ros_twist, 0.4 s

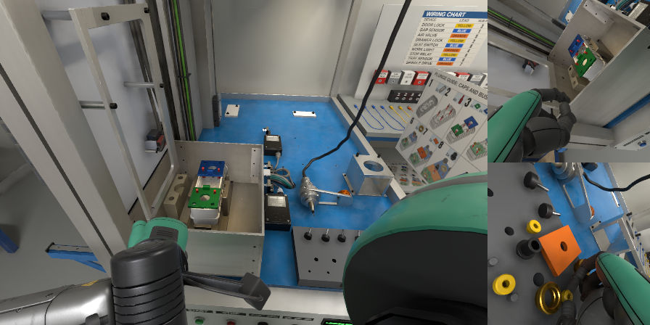R 92 -652 843, -9 -29 -95, 94 -33 1, 4, tips 17 33 105, 18 60 108, 6 44 64, -10 42 58, -21 41 52. L 319 -62 1073, 26 25 -93, -83 55 -9, 0, tips 33 -78 95, 29 -110 121, 5 -40 64, -10 -37 59, -22 -38 54. Base. Head -36 36. Camera 83 -51 1437, 65 -47 -60, -58 -81 2

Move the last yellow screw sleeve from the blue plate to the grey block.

right_twist: {linear: {x: 0.000, y: 0.000, z: 0.019}, angular: {x: 0.00, y: 0.00, z: 0.00}}
right_gripper: {position: 0.008}
right_thumb: {thumb_x: -0.001, thumb_y: -0.009, thumb_z: 0.003}
right_index: {index_x: -0.003, index_y: 0.019, index_z: 0.006}
right_middle: {middle_x: 0.000, middle_y: 0.000, middle_z: 0.000}
right_ring: {ring_x: 0.000, ring_y: 0.000, ring_z: 0.000}
right_little: {little_x: 0.000, little_y: 0.000, little_z: 0.000}
left_twist: {linear: {x: 0.000, y: 0.000, z: 0.000}, angular: {x: 0.00, y: 0.00, z: 0.00}}
left_gripper: {position: 0.000}
left_thumb: {thumb_x: 0.000, thumb_y: 0.000, thumb_z: 0.000}
left_index: {index_x: 0.000, index_y: 0.000, index_z: 0.000}
left_middle: {middle_x: 0.000, middle_y: 0.000, middle_z: 0.000}
left_ring: {ring_x: 0.000, ring_y: 0.000, ring_z: 0.000}
left_little: {little_x: 0.000, little_y: 0.000, little_z: 0.000}
cmd_vel: {linear: {x: 0.000, y: 0.000}, angular: {z: 0.000}}
head: {pan: 0.00, tilt: 0.00}
